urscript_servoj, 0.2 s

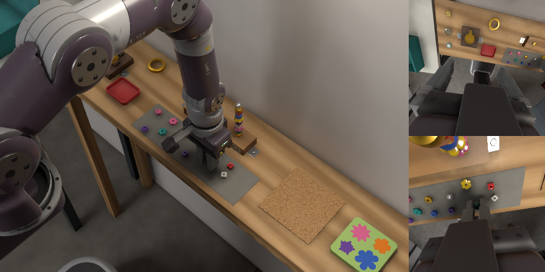R joints 0 65 16 91 -2 6 1, 436 -193 34, 0 0 -100, 0 -100 0, 14. L joints 0 37 11 95 0 37 0, 491 187 258, 0 0 -100, 0 -100 0, 94. Torso joints 906. Base. Camera -2 -655 976, 41 44 -80, 69 -72 -5
servoj([0.0083, 1.1412, 0.2874, 1.5948, -0.0322, 0.1119, 0.0216]) # right
rq_move(216) # right
servoj([-0.0035, 0.6407, 0.1953, 1.6532, -0.0019, 0.6523, 0.0049]) # left
rq_move(0) # left
set_torso([0.906])
set_base([0.000, 0.000, 0.0000])

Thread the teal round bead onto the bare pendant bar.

servoj([-0.0379, 1.0409, 0.2615, 1.6375, -0.0173, 0.1991, 0.0531]) # right
rq_move(255) # right
servoj([-0.0030, 0.6402, 0.1956, 1.6538, -0.0015, 0.6517, 0.0041]) # left
set_base([0.000, 0.000, -0.0003])
